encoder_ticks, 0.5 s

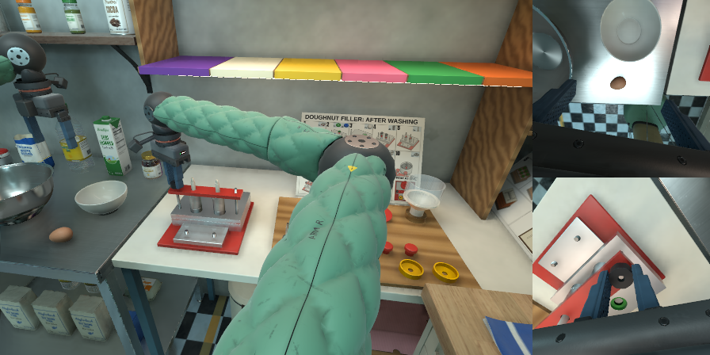R joints 93 10 -89 87 93 -92 -84, 772 177 148, 0 0 -100, 33 94 0, 28. L joints 94 71 -76 111 -82 106 -139, 674 459 272, 0 0 -100, 0 -100 0, 110. Torso joints 627. Base. Camera 202 -290 551, 83 28 -49, 32 -95 1
3108,2166,1036,3034,3103,1006,1087,28,3121,2854,1187,3312,1110,3258,472,110,627,0,0,2048

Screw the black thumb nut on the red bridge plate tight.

3112,2167,1030,3036,3107,1015,1822,18,3129,2856,1175,3313,1112,3253,471,110,627,0,0,2048
